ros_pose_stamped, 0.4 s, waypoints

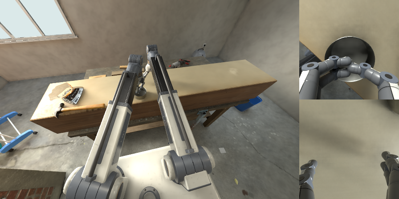R 683 -170 281, 0 0 -100, 0 100 0, 126, tips 0 -75 146, 12 74 147, -12 74 147. L 548 -50 298, 0 0 -100, 72 -69 0, 0, tips 0 6 128, 12 -4 130, -12 -4 130. Camera 35 -16 844, 60 -13 -79, -21 -98 0
right_pose: {position: {x: 0.6834, y: -0.1702, z: 0.2811}, orientation: {x: 0.000, y: -1.000, z: 0.000, w: 0.001}}
right_gripper: {position: 0.1261}
right_thumb: {thumb_x: 0.0000, thumb_y: -0.0749, thumb_z: 0.1456}
right_index: {index_x: 0.0115, index_y: 0.0736, index_z: 0.1468}
right_middle: {middle_x: -0.0115, middle_y: 0.0736, middle_z: 0.1468}
left_pose: {position: {x: 0.5479, y: -0.0501, z: 0.2983}, orientation: {x: 0.920, y: 0.392, z: 0.001, w: 0.002}}
left_gripper: {position: 0.0000}
left_thumb: {thumb_x: 0.0000, thumb_y: 0.0058, thumb_z: 0.1285}
left_index: {index_x: 0.0115, index_y: -0.0040, index_z: 0.1297}
left_middle: {middle_x: -0.0115, middle_y: -0.0042, middle_z: 0.1296}

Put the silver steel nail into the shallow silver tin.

right_pose: {position: {x: 0.6834, y: -0.1703, z: 0.2811}, orientation: {x: 0.000, y: -1.000, z: 0.000, w: 0.001}}
left_pose: {position: {x: 0.5498, y: -0.0482, z: 0.2882}, orientation: {x: 0.920, y: 0.392, z: 0.001, w: 0.002}}
left_thumb: {thumb_x: 0.0000, thumb_y: 0.0043, thumb_z: 0.1276}
left_index: {index_x: 0.0115, index_y: -0.0034, index_z: 0.1294}
left_middle: {middle_x: -0.0115, middle_y: -0.0036, middle_z: 0.1292}
